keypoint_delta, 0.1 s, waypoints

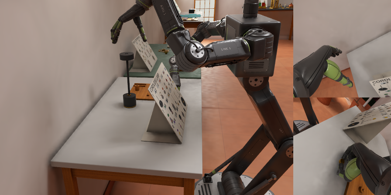R 173 708 1656, 0 100 -1, -5 -1 -100, 5, tips 18 32 106, 18 60 108, 6 44 71, -10 40 63, -21 39 57. L -74 224 1107, 0 100 0, 100 0 -4, 96, tips 15 12 123, 21 -106 124, 4 -106 125, -13 -107 122, -28 -104 102. Base. Camera 708, -1 40 92, 100 3 0

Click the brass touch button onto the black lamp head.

R500490500500500495500500505t500501499i501496498m500500496r500500496l500501497 L500500499500500500500500500 B500500500
